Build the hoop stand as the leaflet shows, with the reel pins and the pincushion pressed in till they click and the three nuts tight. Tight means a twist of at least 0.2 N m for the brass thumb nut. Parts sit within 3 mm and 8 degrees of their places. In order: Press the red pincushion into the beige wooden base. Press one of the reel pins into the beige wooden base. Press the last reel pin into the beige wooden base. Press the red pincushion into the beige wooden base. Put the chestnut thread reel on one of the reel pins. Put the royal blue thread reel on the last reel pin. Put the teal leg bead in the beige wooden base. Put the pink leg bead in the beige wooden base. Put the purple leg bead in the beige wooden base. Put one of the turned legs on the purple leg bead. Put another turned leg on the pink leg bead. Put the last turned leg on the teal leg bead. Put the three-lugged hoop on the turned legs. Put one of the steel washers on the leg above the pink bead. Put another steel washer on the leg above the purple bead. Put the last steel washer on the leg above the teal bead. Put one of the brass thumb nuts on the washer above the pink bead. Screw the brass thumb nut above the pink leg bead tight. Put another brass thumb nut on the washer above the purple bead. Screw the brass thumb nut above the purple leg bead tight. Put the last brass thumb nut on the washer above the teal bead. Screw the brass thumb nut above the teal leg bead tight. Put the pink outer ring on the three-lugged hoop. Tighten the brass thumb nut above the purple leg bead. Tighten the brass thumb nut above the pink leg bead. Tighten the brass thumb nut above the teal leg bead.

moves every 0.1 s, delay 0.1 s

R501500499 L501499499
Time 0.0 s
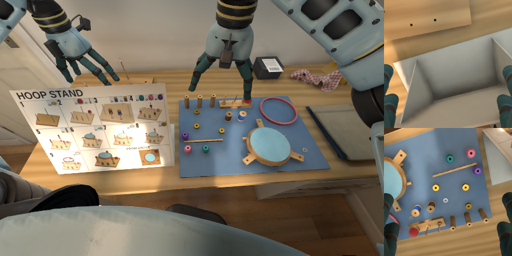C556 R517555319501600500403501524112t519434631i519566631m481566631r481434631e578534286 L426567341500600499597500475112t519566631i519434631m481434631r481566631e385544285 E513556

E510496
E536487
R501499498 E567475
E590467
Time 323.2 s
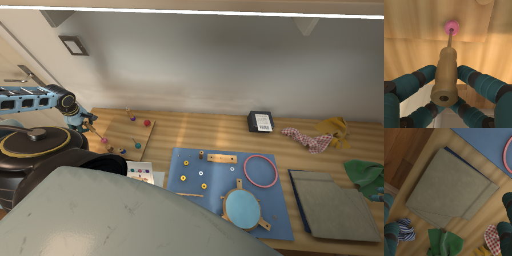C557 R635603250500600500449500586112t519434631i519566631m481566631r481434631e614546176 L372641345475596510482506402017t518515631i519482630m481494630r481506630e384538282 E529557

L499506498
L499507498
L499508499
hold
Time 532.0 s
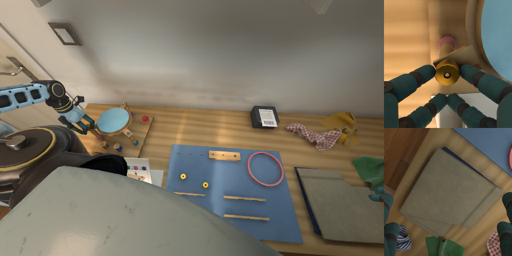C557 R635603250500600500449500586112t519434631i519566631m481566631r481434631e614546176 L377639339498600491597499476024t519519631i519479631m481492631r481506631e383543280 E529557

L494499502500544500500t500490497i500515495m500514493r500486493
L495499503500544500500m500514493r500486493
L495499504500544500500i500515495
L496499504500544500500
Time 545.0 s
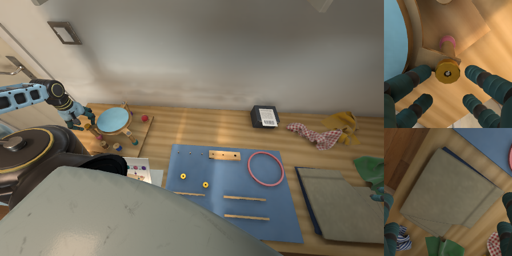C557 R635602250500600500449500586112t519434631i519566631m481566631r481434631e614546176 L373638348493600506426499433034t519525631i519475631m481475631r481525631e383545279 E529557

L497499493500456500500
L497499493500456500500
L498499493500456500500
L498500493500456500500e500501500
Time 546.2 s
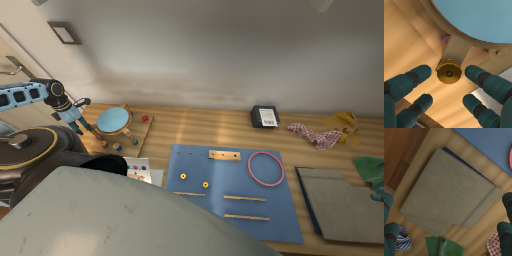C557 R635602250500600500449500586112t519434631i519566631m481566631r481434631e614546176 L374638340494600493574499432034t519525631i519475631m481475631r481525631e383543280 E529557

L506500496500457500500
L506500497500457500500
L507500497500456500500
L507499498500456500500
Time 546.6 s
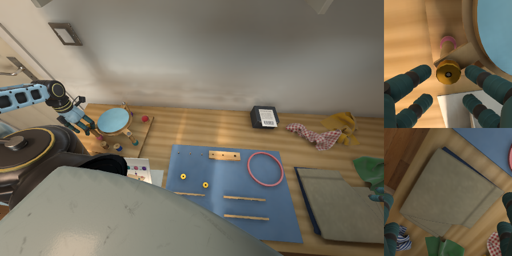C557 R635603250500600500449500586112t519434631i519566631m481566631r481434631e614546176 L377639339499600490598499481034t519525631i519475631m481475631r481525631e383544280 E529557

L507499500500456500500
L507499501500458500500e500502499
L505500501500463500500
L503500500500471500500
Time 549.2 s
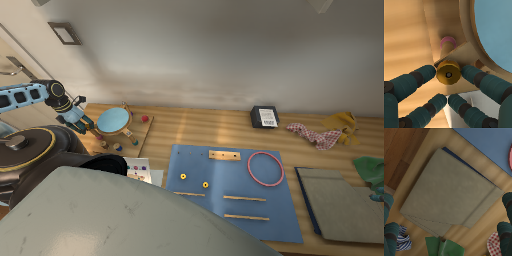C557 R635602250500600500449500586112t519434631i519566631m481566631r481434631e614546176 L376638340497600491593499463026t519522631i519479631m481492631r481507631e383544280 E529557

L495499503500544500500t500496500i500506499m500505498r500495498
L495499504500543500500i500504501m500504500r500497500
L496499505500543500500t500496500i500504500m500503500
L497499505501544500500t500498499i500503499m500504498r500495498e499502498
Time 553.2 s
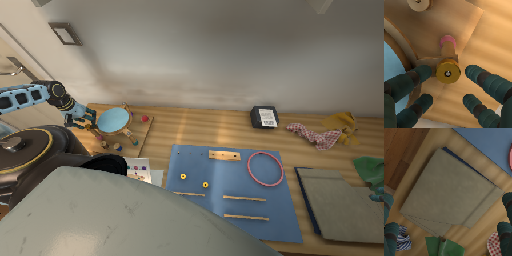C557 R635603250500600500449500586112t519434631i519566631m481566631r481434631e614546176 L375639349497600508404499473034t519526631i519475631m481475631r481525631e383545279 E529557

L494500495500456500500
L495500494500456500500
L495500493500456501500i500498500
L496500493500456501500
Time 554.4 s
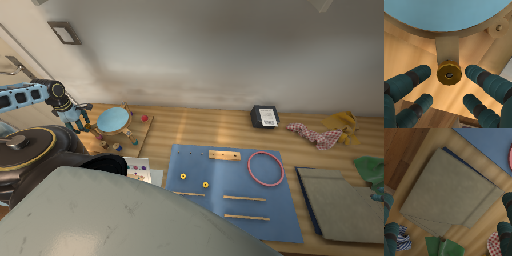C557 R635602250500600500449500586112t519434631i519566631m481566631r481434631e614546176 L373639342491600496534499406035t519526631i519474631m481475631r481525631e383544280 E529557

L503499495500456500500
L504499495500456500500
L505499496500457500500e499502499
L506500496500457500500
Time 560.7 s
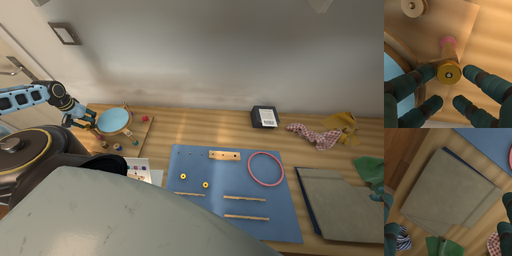C557 R635603250500600500449500586112t519434631i519566631m481566631r481434631e614546176 L376639349499600509400499491030t519524631i519478630m481484629r481516629e383545278 E529557

hold
Li500497501m500497501
Lr500502500
hold
Lm500499500
Lt500501500
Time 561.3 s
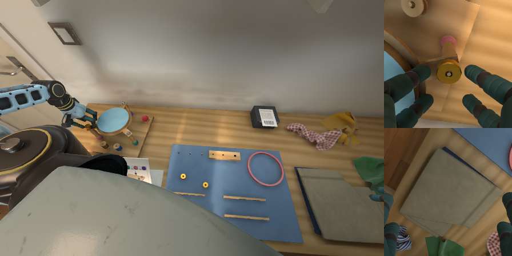C557 R635603250500600500449500586112t519434631i519566631m481566631r481434631e614546176 L376639349499600509400499491035t519525631i519474631m481475631r481525631e383545278 E529557

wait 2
L499499498500492500500
L497499498500482500500
L495500497500471500500i500500501
L494500496501463500500i500501500
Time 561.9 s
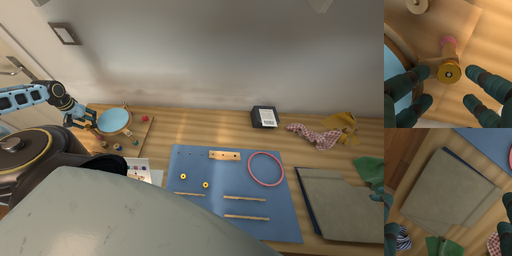C557 R635603250500600500449500586112t519434631i519566631m481566631r481434631e614546176 L376639349497600509402499478036t519526631i519473631m481475631r481525631e383545278 E529557

L493500496501458500500
L493500496500456500500e500501500
L494500495500456500500
L496499494500456500500
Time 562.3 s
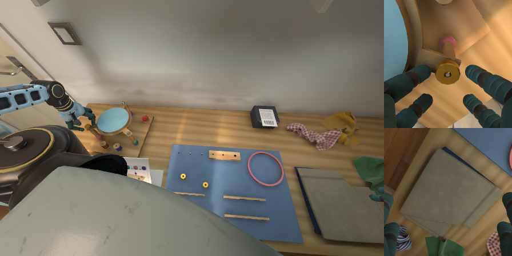C557 R635603250500600500449500586112t519434631i519566631m481566631r481434631e614546176 L373639347493600507426500432035t519526631i519474631m481475631r481526631e383544279 E529557

L497500493500456500500
L498500493500456500500
L499500493500456500500
L500500492500456500500
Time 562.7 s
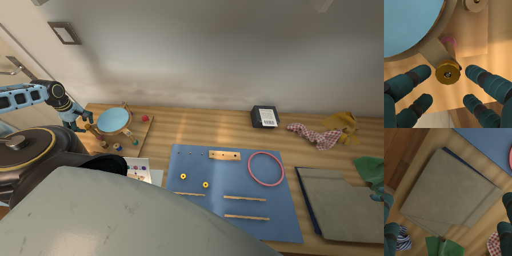C557 R635602250500600500449500586112t519434631i519566631m481566631r481434631e614546176 L372639345491600502473500404035t519526631i519474631m481475631r481526631e383544279 E529557

L500500492500456500500e500500499
L500499492500457500500e499502499
L501499492500457500500e500502499
L503500492500456500500
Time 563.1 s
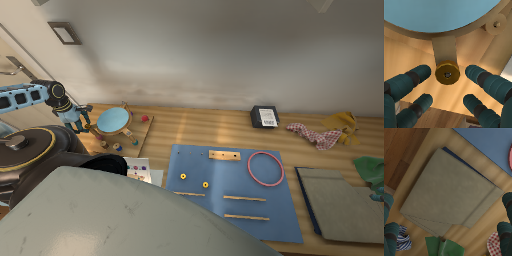C557 R635603250500600500449500586112t519434631i519566631m481566631r481434631e614546176 L373639342491600497527499404035t519526631i519474631m481475631r481526631e383544279 E529557

L504500493500456500500
L505498495500456500500
L505499495500456500500
L506499496500456500500
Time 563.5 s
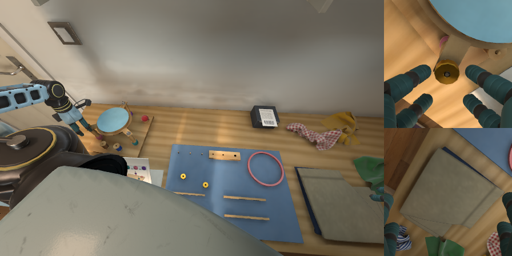C557 R635602250500600500449500586112t519434631i519566631m481566631r481434631e614546176 L375639340494600493574499432035t519526631i519474631m481475631r481526631e383544279 E529557

L506500497500456500500e500501500
L507499498500457500500e500502499
L507499499500457500500e500501499
L507499499500456500500e500500499
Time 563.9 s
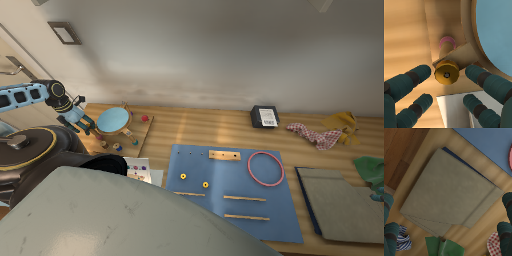C557 R635602250500600500449500586112t519434631i519566631m481566631r481434631e614546176 L377638339499600491598500481035t519526631i519474631m481475631r481526631e383543280 E529557

L506499500500456500500
L506500500500457500500
L505500501500463500500
L503500501500471500500
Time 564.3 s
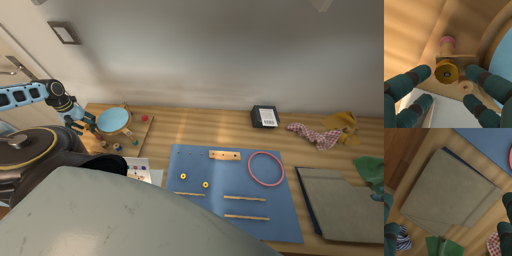C557 R635602250500600500449500586112t519434631i519566631m481566631r481434631e614546176 L380638340504600491594500534035t519526631i519474631m481475631r481526631e383543280 E529557

L502500500500483500500
hold
hold
hold
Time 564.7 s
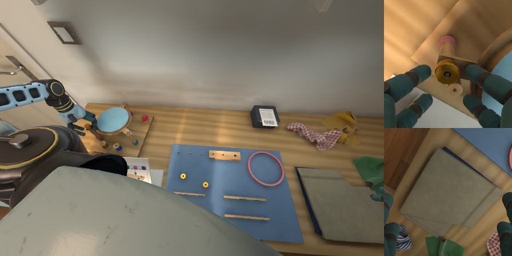C557 R635602250500600500449500586112t519434631i519566631m481566631r481434631e614546176 L381638341505600492585500553035t519526631i519474631m481475631r481526631e383543280 E529557

L499499498i500501500m500501500
Lt500496499i500507498m500506499r500494499
Lt500496500i500505500m500505500r500496500
Lt500496500i500505500m500505500r500496500
Lt500496501i500504501m500504501r500497501
Lt500496500i500504500m500504500r500496500
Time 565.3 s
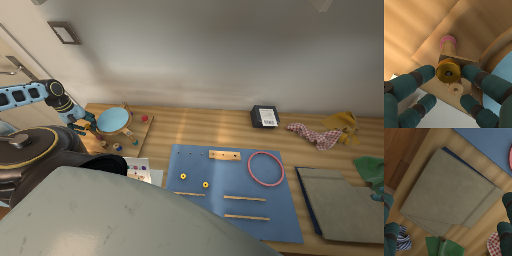C557 R635602250500600500449500586112t519434631i519566631m481566631r481434631e614546176 L380638340505600492585500552026t519522631i519479631m481479631r481522631e383543280 E529557

Lt500495500i500505500m500505500r500496500
L500500499500501500500t500501500i500500499m500505500r500495500
L499500498500508500500m500505500
L498500497500517500500m500505500r500496500
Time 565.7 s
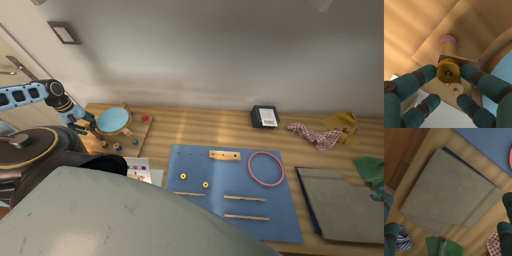C557 R635602250500600500449500586112t519434631i519566631m481566631r481434631e614546176 L380638340505600492585500552023t519520631i519481632m481484631r481517631e383543280 E529557

L496500497500529500500m500505500r500495500e499503498
L495500498500537500500i500499500m500505500
L494500498500542500500m500505500r500496500
L493500498500543500500m500505500r500495500
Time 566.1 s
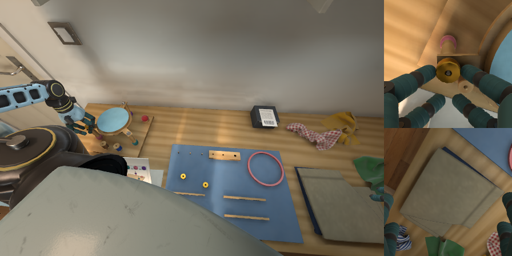C557 R635603250500600500449500586112t519434631i519566631m481566631r481434631e614546176 L379639339503600491597500524025t519521631i519480631m481490631r481512631e383544279 E529557

L493500499500544500500m500504500
L492500500500544500500m500503500r500495500
L493500501500544500500t499499500m500501500r500499500
L493500501500544500500t499495499i500507499m500508497r500493497e499502499
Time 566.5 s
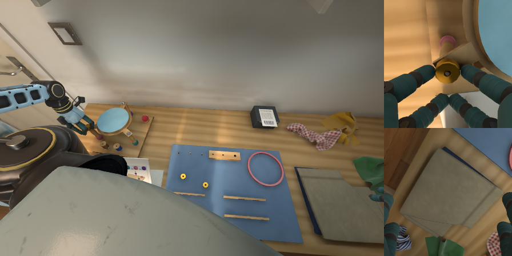C557 R635603250500600500449500586112t519434631i519566631m481566631r481434631e614546176 L376639339498600491595500470026t519521631i519479631m481493632r481509632e383544279 E529557

L495500502500544500500t500491497i500512496m500513493r500488494e499504498
L495500503500544500500t500490497i500515495m500516492r500485493
L496499504500544500500r500486493
L497499506500544500500i500515495r500486493
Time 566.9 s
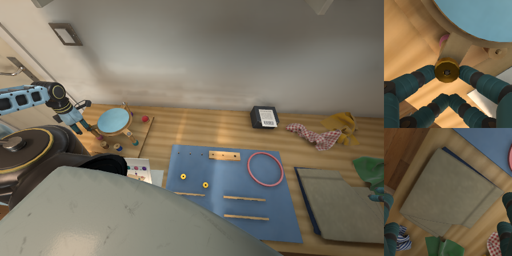C557 R635603250500600500449500586112t519434631i519566631m481566631r481434631e615546176 L374640340493600493565499424019t519517630i519481631m481496631r481507631e383545279 E529557

L498499507500544500500
L499499506500544500500
L500499506500544500500
L502499506500544500500
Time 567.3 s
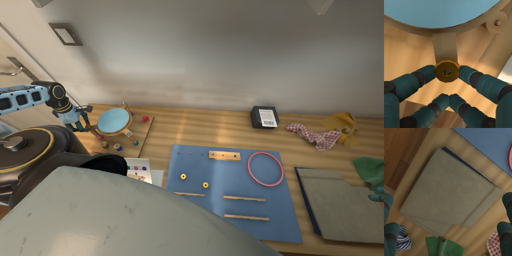C557 R635603250501600500449500586112t519434631i519566631m481566631r481434631e615546176 L372640342491600498516499401019t518517630i519481631m481496631r481507631e383545279 E529557

L503499506500544500500e499503497
L504499505500544500500
L505499505500544499500
L506499504500544499500
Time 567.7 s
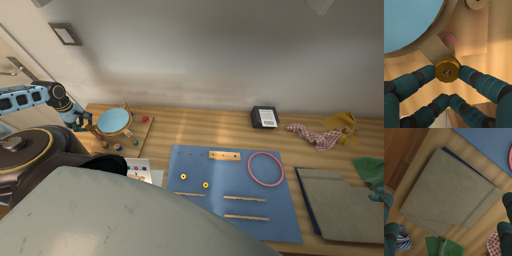C557 R635603250501600500449500586112t519434631i519566631m481566631r481434631e615546176 L372640345491600503462499407019t518517630i519481631m481496631r481507631e383545279 E529557

L507499503500544500500
L507500503500544500500t500494498m500514493r500486494
L507500501500544500500
L507500501500543500500e499503497
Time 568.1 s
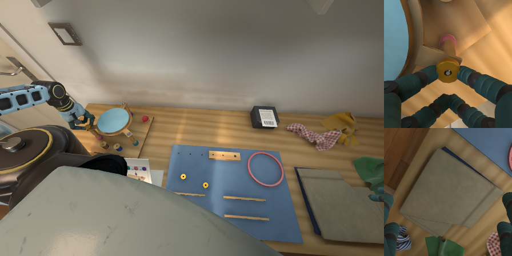C557 R635603250500600500449500586112t519434631i519566631m481566631r481434631e614546176 L373640348494600507419499441014t518515630i519485630m481497630r481505630e383545279 E529557

L506499500501537500500r500486493
L505499500500530500500
L502499499500518500500t500494498i500509497m500512494r500488494
L501499499t500493498i500511496m500513493r500486493
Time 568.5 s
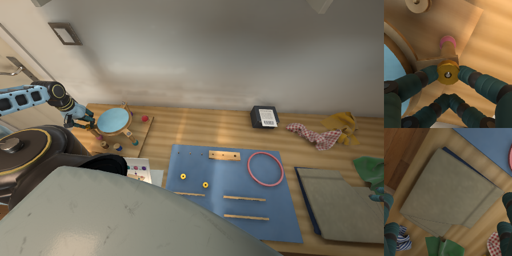C557 R635603250500600500449500586112t519434631i519566631m481566631r481434631e614546176 L376639349498600509401499484014t519515630i519485630m481498631r481505631e383546278 E529557

Li500512496m500514493
hold
hold
Lt500494498i500509497m500511495r500489495
Lt500498499i500503499m500504498r500496498
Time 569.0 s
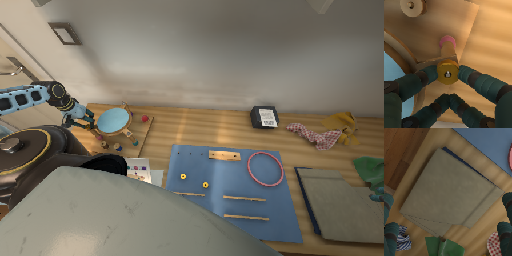C557 R635603250500600500449500586112t519434631i519566631m481566631r481434631e614546176 L376639349498600509400499491014t519515630i519485630m481498631r481506631e383546278 E529557

Lt500501500i500499500m500499500r500501500
Lt500503500i500497500m500497500r500503500
Lt500508501i500493500m500490500r500510500
Lt500513501i500486500m500479500r500518500
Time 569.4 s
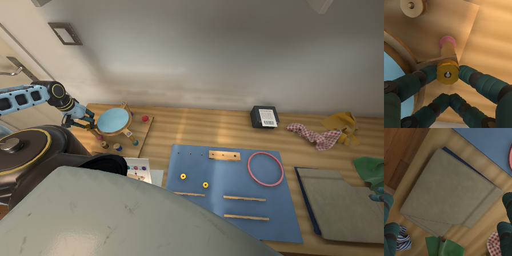C557 R635603250500600500449500586112t519434631i519566631m481566631r481434631e614546176 L376639349498600509400499491018t519517630i519483631m481496631r481508631e383546278 E529557

Lt500508501i500491501
Lt500502500i500497500
hold
hold
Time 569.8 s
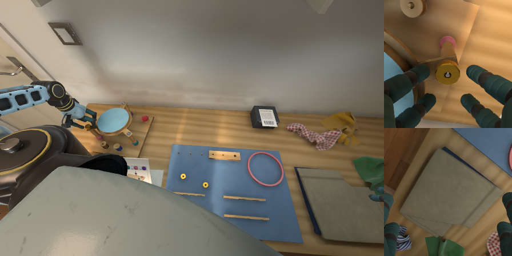C557 R635603250500600500449500586112t519434631i519566631m481566631r481434631e614546176 L376639349498600509400499491037t519527631i519473631m481477631r481524632e383546278 E529557

Li500501500
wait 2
L498500499500492500500
L497501500500482500500
L495501499500471500500
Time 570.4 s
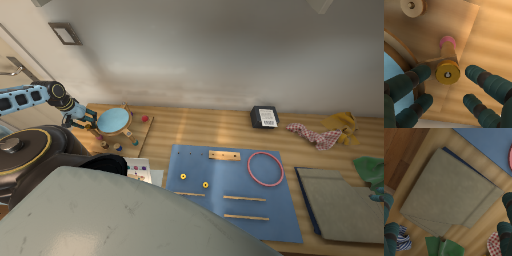C557 R635603250500600500449500586112t519434631i519566631m481566631r481434631e614546176 L376639349498600509401499489035t519526631i519474631m481475631r481526631e383546278 E529557

L494500499500463500500
L493500498501458500500
L494500496501456500500e499501500
L495500494500456500500e500501499
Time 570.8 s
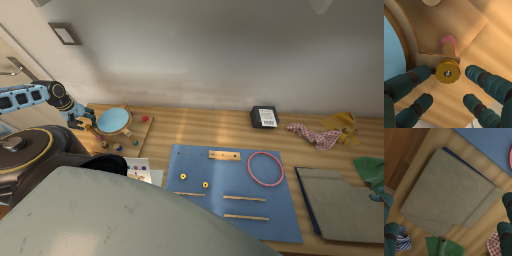C557 R635603250500600500449500586112t519434631i519566631m481566631r481434631e614546176 L374639349495600508414499449035t519526631i519474631m481475631r481526631e383545279 E529557

L496500493500456500500e500501500
L497500493500456500500
L497500493500456500500
L498500493500456500500
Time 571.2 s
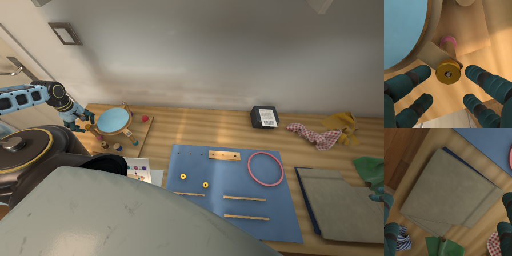C557 R635603250500600500449500586112t519434631i519566631m481566631r481434631e614546176 L372639346492600504454500411035t519526631i519474631m481475631r481526631e383545279 E529557

L499499493500456500500
L500499493500456500500
L501499493500457500500e500501500
L502500493500457500500e500502500
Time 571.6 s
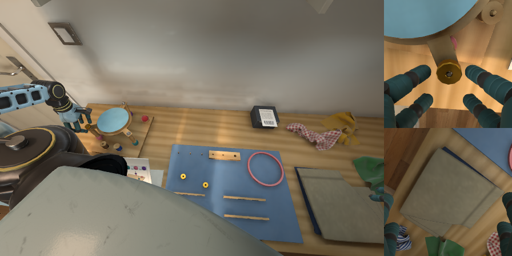C557 R635603250500600500449500586112t519434631i519566631m481566631r481434631e614546176 L372639343491600499507500400035t519526631i519474631m481475631r481526631e383544280 E529557

L503500493500456500500e500501500
L504500493500456500500e500500501
L505500493500456500500e500500501
L506500494500456500500e500500500
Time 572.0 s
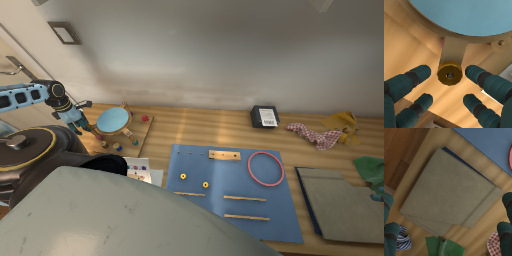C557 R635602250500600500449500586112t519434631i519566631m481566631r481434631e614546176 L373639341493600494558500419035t519526631i519474631m481475631r481526631e383544280 E529557

L506500495500456500500e500501500
L506499496500457500500
L506499496500457500500
L507499497500456500500
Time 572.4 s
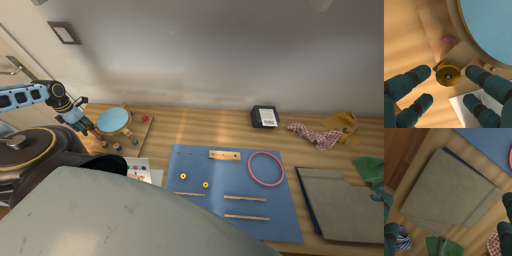C557 R635602250500600500449500586112t519434631i519566631m481566631r481434631e614546176 L376639340497600491592500461035t519526631i519474631m481475631r481526631e383544280 E529557

L507500499500456500500
L506500501500456500500
L505501501500457500500
L504501501500463500500e499502498
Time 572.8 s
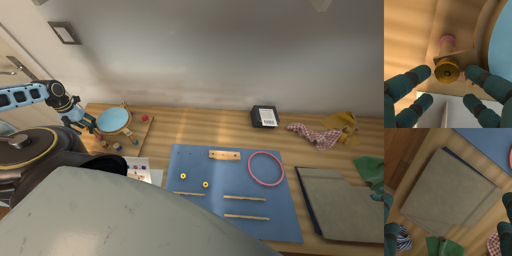C557 R635602250500600500449500586112t519434631i519566631m481566631r481434631e614546176 L379639340502600491599500515035t519526631i519474631m481475631r481526631e383543280 E529557

L504501501500471500500
L502500501500482500500
hold
hold
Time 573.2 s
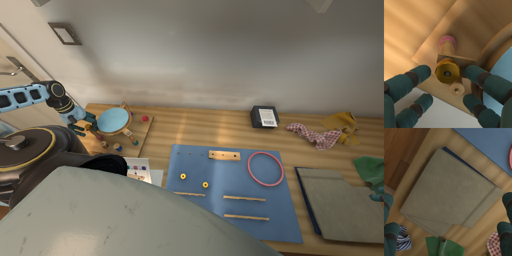C557 R635603250500600500449500586112t519434631i519566631m481566631r481434631e614546176 L381639340505600492586499551035t519525631i519474631m481475631r481526631e383544279 E529557

hold
hold
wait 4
Lt500496501i500504501m500505500r500494500
Lm500506500
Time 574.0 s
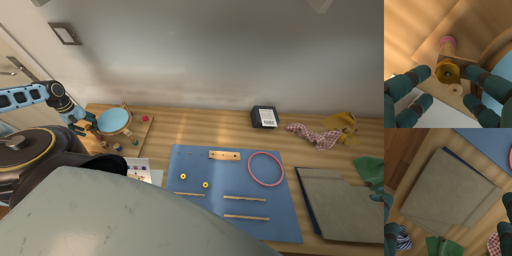C557 R635603250500600500449500586112t519434631i519566631m481566631r481434631e614546176 L381639340505600492585499553035t519525631i519474631m481475631r481525631e383544279 E529557

Lt500495500i500505500m500506500r500494500
Lt500494500i500506500m500506500r500494500
L499501499t500494500i500506500m500506500r500494500
Lt500494500i500506500m500506500r500494500
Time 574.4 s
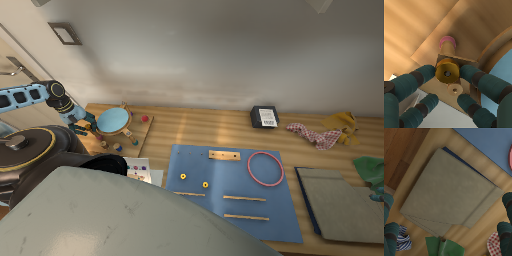C557 R635603250500600500449500586112t519434631i519566631m481566631r481434631e614546176 L381639340505600492585499553023t519519631i519480631m481482631r481518631e383544279 E529557

L499501499500501500500t500494500i500506500m500506500r500494500
L498501500500508500500t500499500i500502500m500506500r500494500
L497501501500516500500m500506499r500494499
L495502500500528500500i500500499m500506499r500494499
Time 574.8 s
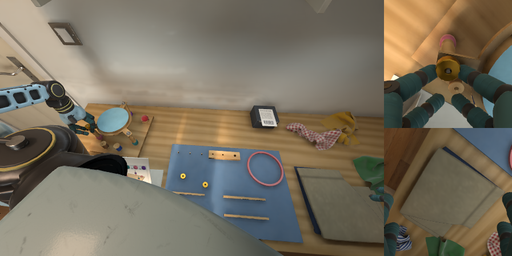C557 R635603250500600500449500586112t519434631i519566631m481566631r481434631e614546176 L380639340505600492588499548017t519516632i519483632m481489631r481511631e382544280 E529557

L493502499499537500500t500500499m500505500r500495500
L492501499499542500500t500497499i500506498m500501499r500499499
L492501500499544500500t500493498i500511497m500506497r500494497
L493501500500544500500t500489496i500516494m500511494r500489494e499503500
